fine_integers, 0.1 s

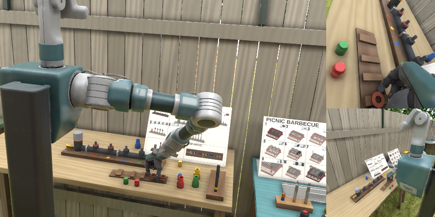R 391 -268 21, 0 0 -100, 50 87 0, 18, tips 15 24 124, 15 70 125, 6 43 74, -10 40 66, -21 39 59. Base. Camera -869 -568 745, 93 20 -30, 22 -97 5
39141,-26766,2068,8097,30346,-6,1789,1533,2365,12437,1532,7010,12517,608,4300,7388,-975,4008,6583,-2137,3889,5924,0,0,0

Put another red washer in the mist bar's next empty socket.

39121,-26786,1956,8090,30350,-19,1248,1533,2865,12437,1532,6610,12517,570,4346,7369,-978,4029,6537,-2121,3890,5935,2,7,0
